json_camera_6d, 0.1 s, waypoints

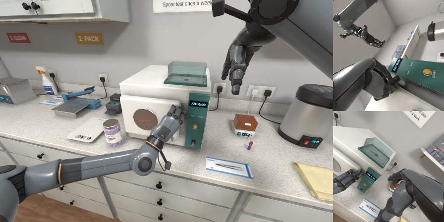R 176 -79 361, 0 87 50, 24 -48 84, 96, tips 17 -13 122, 29 106 124, 6 107 125, -18 107 121. L 41 14 542, 25 -49 84, -54 65 54, 10, tips 16 -34 123, 25 -61 124, 6 -61 124, -14 -58 121. Camera 1436, 0 -87 -50
{"right": {"position": [0.176, -0.079, 0.361], "rotation": [-0.971, -0.121, 0.209, 0.241, -0.485, 0.841], "gripper": 0.096, "thumb": [0.017, -0.013, 0.122], "index": [0.029, 0.106, 0.124], "middle": [0.006, 0.107, 0.125], "ring": [-0.018, 0.107, 0.121]}, "left": {"position": [0.041, 0.014, 0.542], "rotation": [0.802, 0.589, 0.098, -0.540, 0.646, 0.539], "gripper": 0.010, "thumb": [0.016, -0.034, 0.123], "index": [0.025, -0.061, 0.124], "middle": [0.006, -0.061, 0.124], "ring": [-0.014, -0.058, 0.121]}}

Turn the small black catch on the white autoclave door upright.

{"right": {"position": [0.176, -0.078, 0.360], "rotation": [-0.970, -0.121, 0.209, 0.241, -0.486, 0.840], "gripper": 0.096, "thumb": [0.017, -0.013, 0.122], "index": [0.029, 0.106, 0.124], "middle": [0.006, 0.107, 0.125], "ring": [-0.018, 0.107, 0.121]}, "left": {"position": [0.049, 0.010, 0.535], "rotation": [0.527, 0.795, 0.300, -0.810, 0.364, 0.460], "gripper": 0.000, "thumb": [0.020, -0.055, 0.115], "index": [0.024, -0.048, 0.119], "middle": [0.006, -0.053, 0.121], "ring": [-0.014, -0.057, 0.121]}}
